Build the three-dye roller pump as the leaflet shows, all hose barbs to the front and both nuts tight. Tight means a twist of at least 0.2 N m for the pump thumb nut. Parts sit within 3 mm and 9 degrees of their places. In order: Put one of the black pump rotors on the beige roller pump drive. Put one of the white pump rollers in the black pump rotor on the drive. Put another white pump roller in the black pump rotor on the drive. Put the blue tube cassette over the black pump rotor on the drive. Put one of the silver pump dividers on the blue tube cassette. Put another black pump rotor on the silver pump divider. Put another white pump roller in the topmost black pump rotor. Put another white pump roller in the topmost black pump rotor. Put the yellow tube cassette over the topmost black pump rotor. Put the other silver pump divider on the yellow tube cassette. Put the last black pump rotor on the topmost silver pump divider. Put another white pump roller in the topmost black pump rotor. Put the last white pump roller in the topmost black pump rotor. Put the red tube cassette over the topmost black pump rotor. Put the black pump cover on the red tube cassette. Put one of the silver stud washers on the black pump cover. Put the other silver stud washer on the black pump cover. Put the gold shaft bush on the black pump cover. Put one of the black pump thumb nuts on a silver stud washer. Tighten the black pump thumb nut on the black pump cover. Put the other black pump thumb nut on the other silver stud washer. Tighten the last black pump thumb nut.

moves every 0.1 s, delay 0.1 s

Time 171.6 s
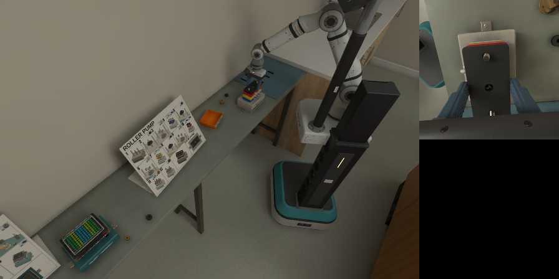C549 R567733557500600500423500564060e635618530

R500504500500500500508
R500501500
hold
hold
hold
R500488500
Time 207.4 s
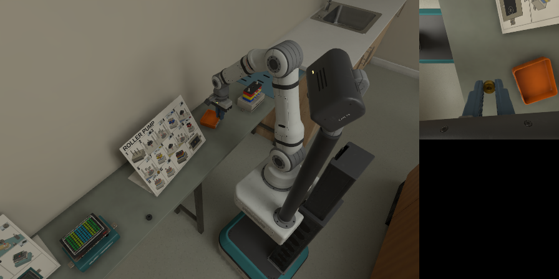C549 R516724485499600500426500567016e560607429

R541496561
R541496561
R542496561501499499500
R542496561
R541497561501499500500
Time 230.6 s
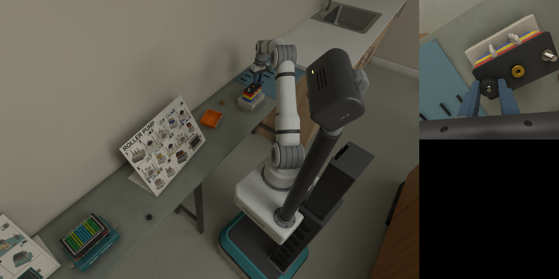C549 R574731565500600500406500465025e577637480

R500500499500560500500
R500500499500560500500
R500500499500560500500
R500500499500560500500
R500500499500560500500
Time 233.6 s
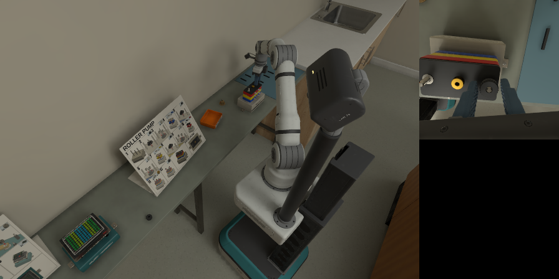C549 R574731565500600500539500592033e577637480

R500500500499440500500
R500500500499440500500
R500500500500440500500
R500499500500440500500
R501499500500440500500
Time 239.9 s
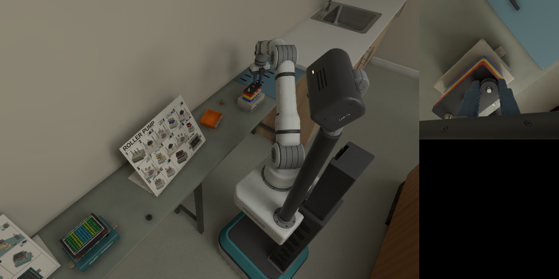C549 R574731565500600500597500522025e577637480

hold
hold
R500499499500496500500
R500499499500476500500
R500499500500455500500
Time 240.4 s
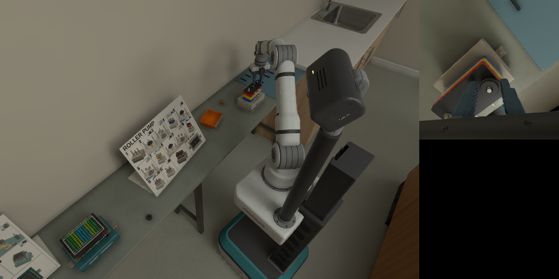C549 R574731565500600500596500527033e577637480

R500500500499443500500
R500500500499440500500
R500500500500440500500
R500500500500440500500
R501500500500440500500
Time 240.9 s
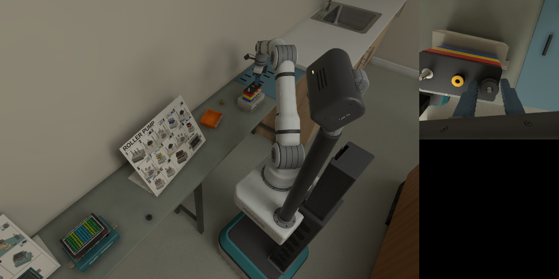C549 R574731565500600500529500596033e577637480

R500500500500440500500
R500500500500440500500
R500499500500440500500
R500500500500440500500
R500500500499440500500
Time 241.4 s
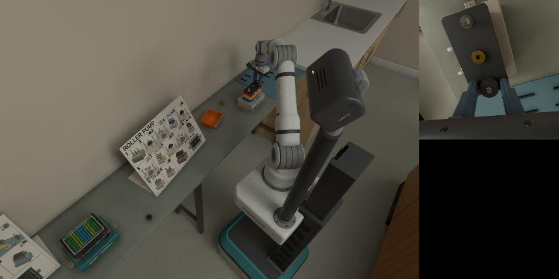C549 R574731565500600500431500573033e577637480

R500500499499440499500
R500500500500440500500
R500500500500440500500
R501499500500440500500
R500499500500440500500
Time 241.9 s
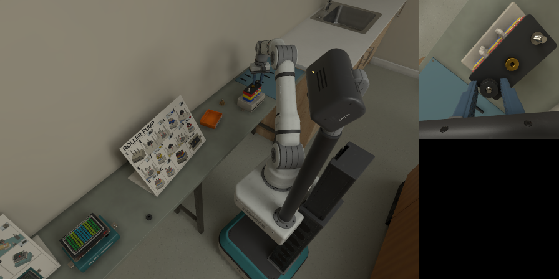C549 R574731565500600500403500476033e577637480

R500500500500441500500
R500500500500441500500
R500500500500440500500
R500500500500440500500
R500500499500440499500
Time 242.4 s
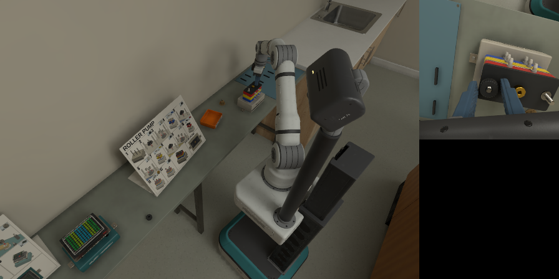C549 R574731565499600500473500404033e577637480

R500500499500440499500
R500499500500440500500
R501499500500440500500
R501500500500440500500
R500500500500440500500
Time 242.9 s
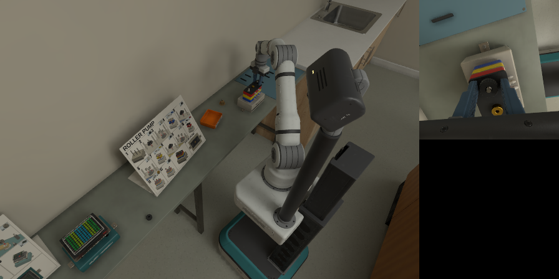C549 R574731565500600500570500429033e577637480

R500500500500444500479
R500500500500464500500
R500500500500485500500
hold
hold
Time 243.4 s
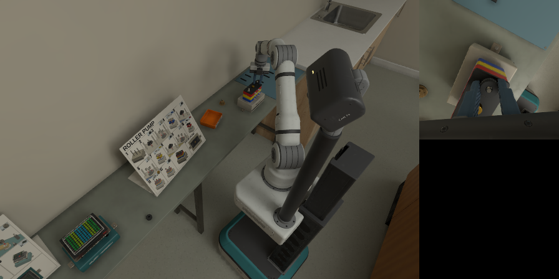C549 R574731565500600500599500485025e577637480

hold
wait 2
R500500500500524500500
R500500500500547500500
R500500500500559500500
R500500500500559500500
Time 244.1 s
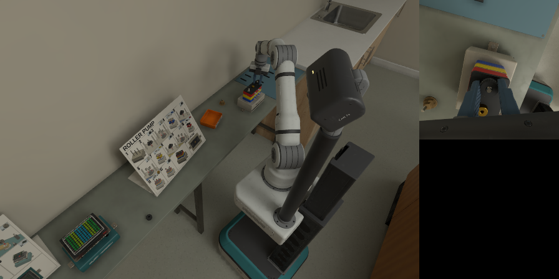C549 R574731565500600500590500455025e577637480

R500500500500560500500
R500500500500560500500
R501500500500560500500
R501500500500560500500
R501500499501560500500
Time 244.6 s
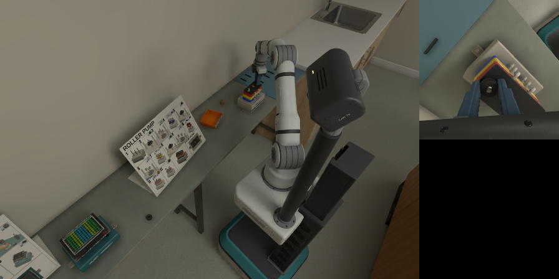C549 R574731565500600500506500400025e577637480

R501500499501560500500
R501500499500560500500
R501500499500560500500
R500500499500560500500
R500500499500560500500
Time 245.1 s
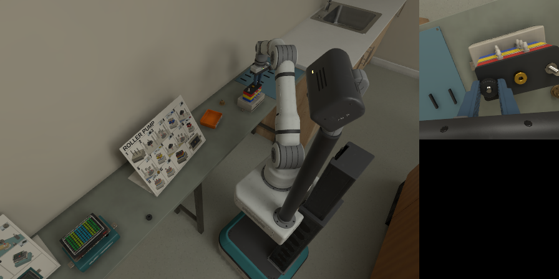C549 R574731565500600500416500445025e577637480

R500500499500560500500
R500500499500560500500
R500500499500560500500
R500500499500560501500
R500500499501560501500
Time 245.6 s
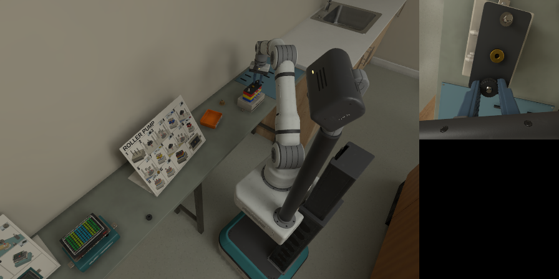C549 R574731565500600500411501546025e577637480

R500500499501560500500
R500500499501560500500
R500500499500560500500
R500500499500560500500
R500500499501560500500
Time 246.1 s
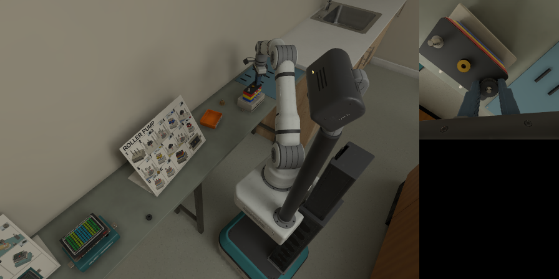C549 R574731565500600500496500600025e577637480

R500500499501560500500
R500500500501560500500
R500500500500560500500
R500500500501556500500
R500500500501537500500
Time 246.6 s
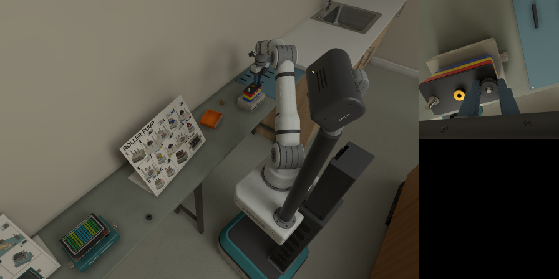C549 R574731565500600500585500553025e577637480

hold
R500500500500503500500
hold
hold
R500500500500500500514
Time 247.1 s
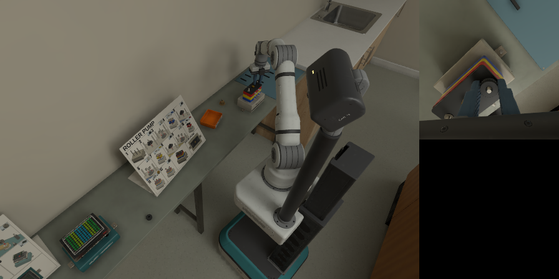C549 R574731565500600500598500522025e577637480

R500500500500500500508
hold
hold
R500499500500496500500
R500499500500476500500
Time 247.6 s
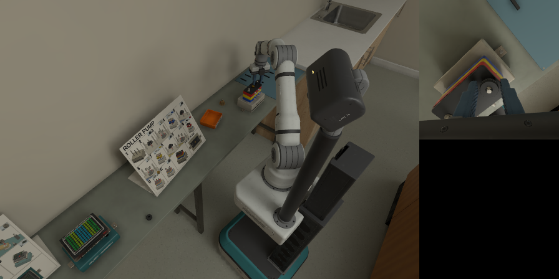C549 R574732565500600500598500522033e577637480

R500500500500455500500
R500500500500443500500
R500500499500440500500
R500499499500440500500
R500499500500440500500
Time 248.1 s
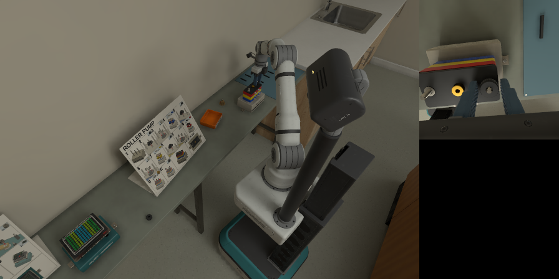C549 R574732565500600500558500582033e577637480

R500500500500440500500
R500501500500440499500
R501500500500440499500
R500499500499440500500
R500499500499440500500
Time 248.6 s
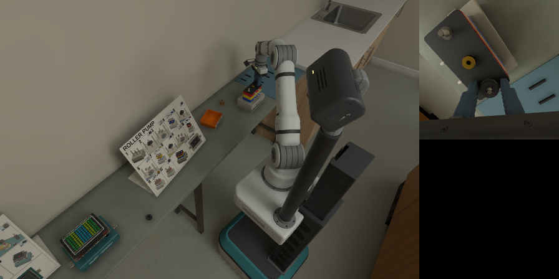C549 R574732565500600501457500590033e577637480

R500500500500440500500
R500500500500440500500
R500500500500441500500
R500500500500441500500
R500500499500440500500
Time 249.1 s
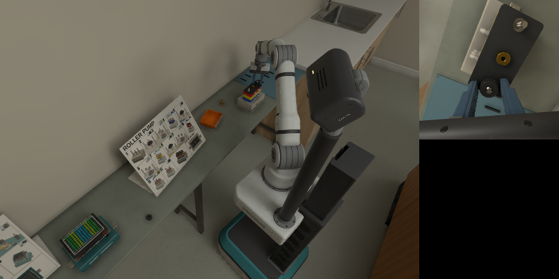C549 R574731565500600500400500508033e577637480

R501499499500440499500
R501500500500440499500
R500500500500440500500
R500500500499440500500
R500499500500440500500
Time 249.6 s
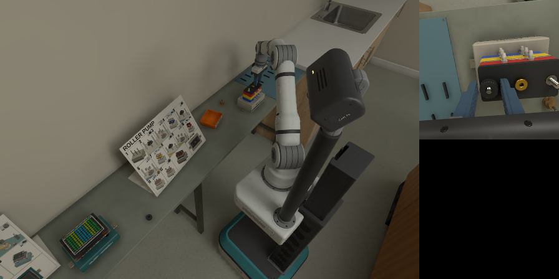C549 R574732565500600500444500417033e577637480

R500500500500440500500
R500500500500440500500
R500500500500440499500
R500500500500440500500
R500500500500440500500
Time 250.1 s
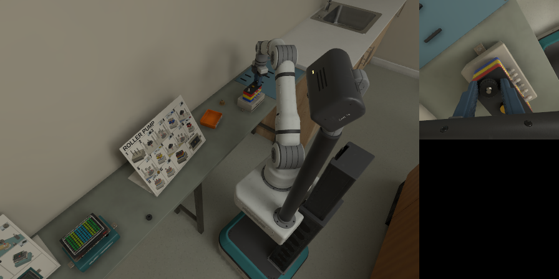C549 R574732565500600500544500410033e577637480

R500500500500440500500
R500500500500444500479
R500499499500464500500
R500499500500485500500
hold
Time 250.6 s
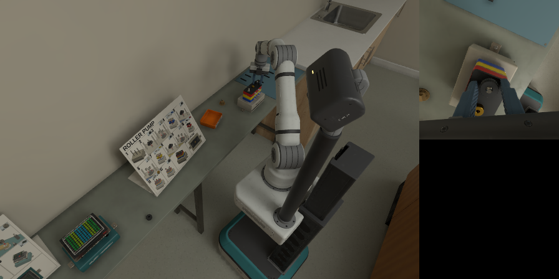C549 R574732565500600500598500482032e577637480

R500500500
hold
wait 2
R500500500500521500500
R500500500500543500500
R500500500500554500500
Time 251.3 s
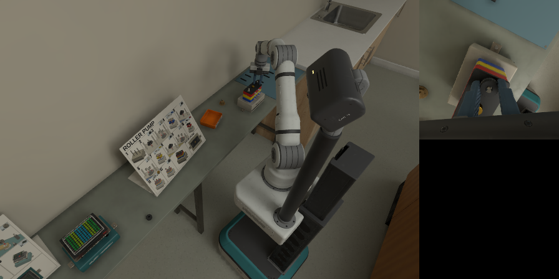C549 R574731565500600500597500476025e577637480

R500500500500554500500
R501500500500554500500
R501500500500554500500
R501500500500554500500
R501500499500555500500
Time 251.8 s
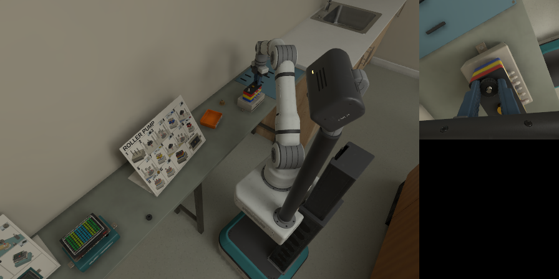C549 R574731565500600500538500407025e577637480

R500500499500555500500
R500500499500555500500
R500500499500554500500
R500500500500555500500
R500500500500555500500
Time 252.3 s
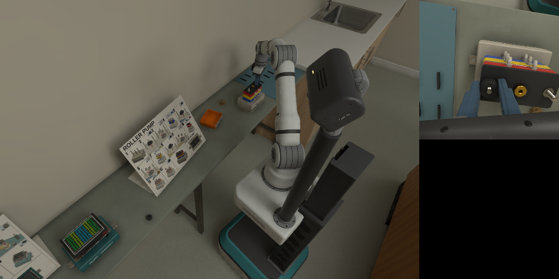C549 R574732565500600500447500415026e577637480

R500500500500554500500
R500500500500553500500
R500500500500552500500
R500500500501549500500
R500500500501546500500
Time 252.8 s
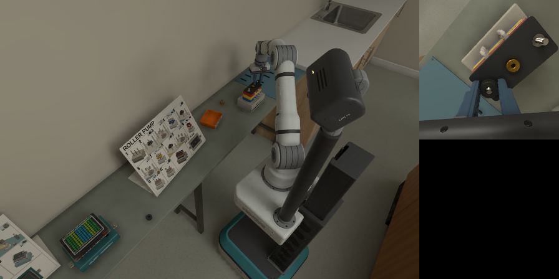C549 R574732565500600499400500492026e577638480

R500500500500543500500
R500500500500541500500
R500500500500539500500
R500500500500535500500
R501500500500522500500
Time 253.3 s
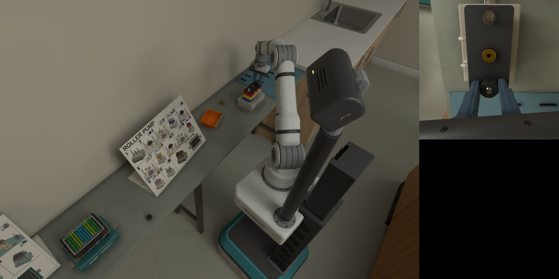C549 R574732565500600500421500562026e577637480

hold
hold
hold
R500500499500501500515
R500500500500501500508
hold
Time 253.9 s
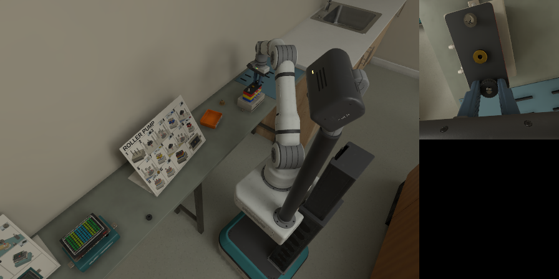C549 R574732565500600500435500576025e577637480

hold
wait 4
R500500499500500500479
hold
hold
hold
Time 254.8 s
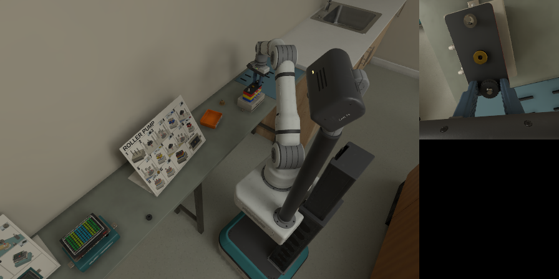C549 R574732565500600500435500576028e577637480

hold
hold
R501500500500506500500
R501500500500517500500
R501499500500528500500
R501499500500533500500
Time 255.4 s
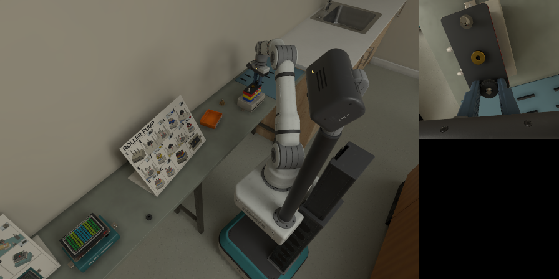C549 R574732565500600500442500582025e577637480

R500500499500534500500
R500500499500532500500
R500500499500529500500
R501500500500525500500
R501500499500518500500
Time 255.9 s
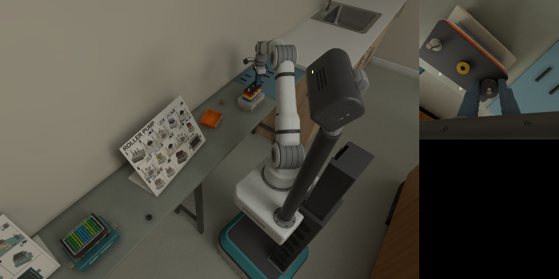C549 R574732565500600500493500600026e577637480

hold
hold
hold
R500499499500505500500
R500500499500509500500
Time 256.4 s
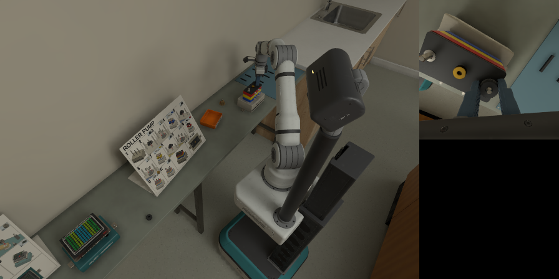C549 R574732565500600500509500600025e577637480

R500500499500508500500
hold
hold
R500500499500500500514
R500500499500500500508
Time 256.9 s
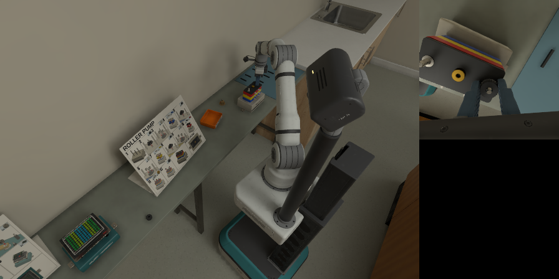C549 R574732565500600500518500598025e577637480

hold
R500499500
hold
hold
hold
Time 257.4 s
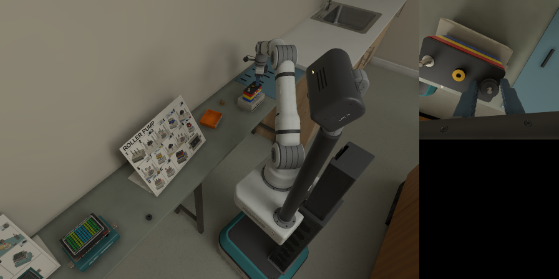C549 R574732565500600500518500598033e577637480

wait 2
R500486499500500500505
R497474495500498500500
R484475477500493500500
R470487456499488500500
R460497443499483500500
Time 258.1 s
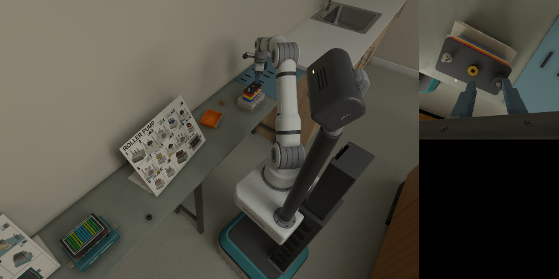C549 R570724559500600500512500599038e576632476

R458500440500480500500
R459503440500478500500
R458503439500476500500
R458504439499474500500
R458504439499472500500
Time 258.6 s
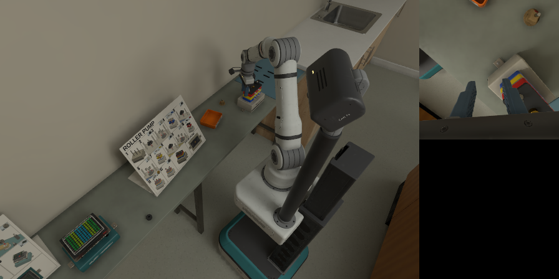C549 R549725529500600501475499597038e568617456

R459505440499471500500
R458506440499470500500
R458506440499468500500
R458506440499467501500
R458506440499466501500
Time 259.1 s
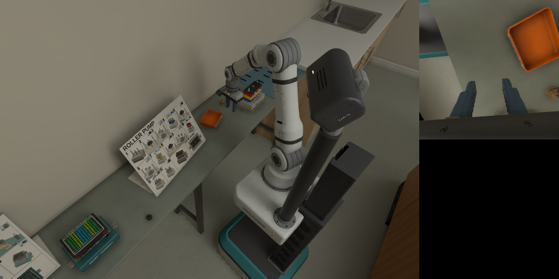C549 R527728499501600500429500571038e562610439

R458507440500466500500
R458508440500466500500
R458508440499465500500
R457507440499465501500
R457508440499465501500
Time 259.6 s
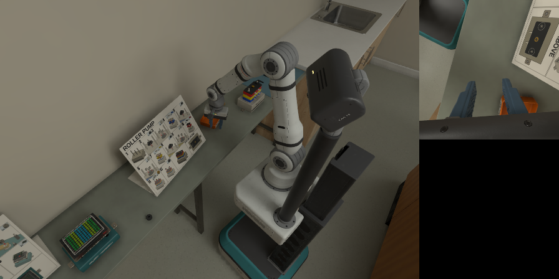C549 R507732469501600501402501518038e556608426

R457508439499466501500
R458509439499466500500
R457509440499466500500
R457510440499467500500
R457510440499468500500
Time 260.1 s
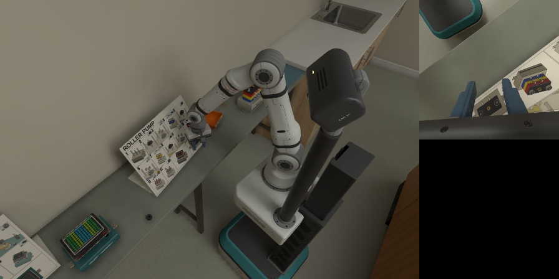C549 R485736438501600501409501459038e545609417

R457511439499468501500
R457511439499470501500
R457511440499471500500
R458512440499473500500
R457513440499474500500
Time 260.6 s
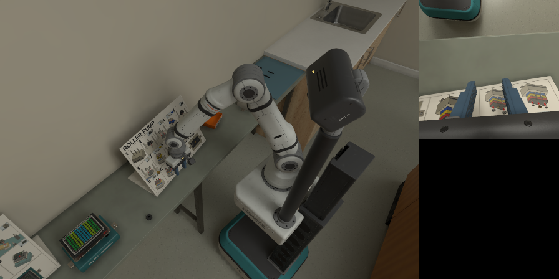C549 R464741408501600501442501419038e530616407

R457514440499477501500
R458515440499479501500
R460516442499481501500
R462516446500484500500
R467517454500491500500
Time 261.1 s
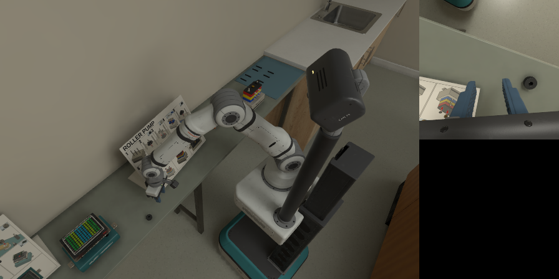C549 R444749379500600500476500403038e514628392

R473517463500496501500
R481516474499499501500
R488514484
R494509493
hold
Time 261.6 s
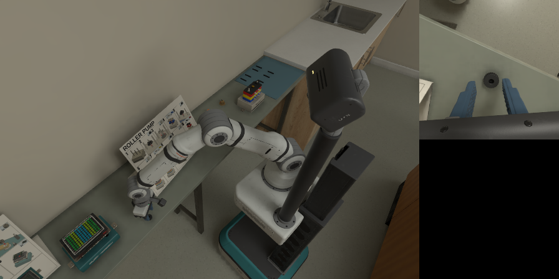C549 R433756364500600500482500402038e504640383

R499499499
hold
R499501500
R499505500
R499510500
